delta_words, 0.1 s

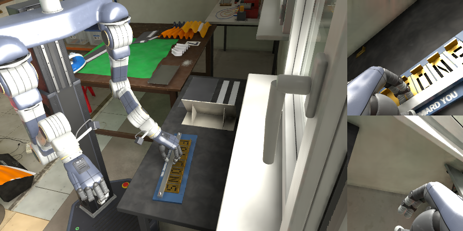R -269 653 545, 3 100 -3, 70 -4 -72, 20, tips 15 29 124, 23 65 125, 7 65 125, -10 40 66, -22 39 60. L -72 834 867, 3 100 -1, -98 3 20, 17, tips 15 -30 125, 25 -62 126, 7 -62 126, -10 -43 56, -22 -42 51. Base. Camera 1579, -4 57 82, 100 7 0

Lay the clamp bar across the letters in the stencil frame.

R left 11 down 16 away 9 tipaway 0 open 1t500499500i500501500r500500500l500500500 L up 2 away 1 open 7t500504500i500496500m500496500r500500500l500500500
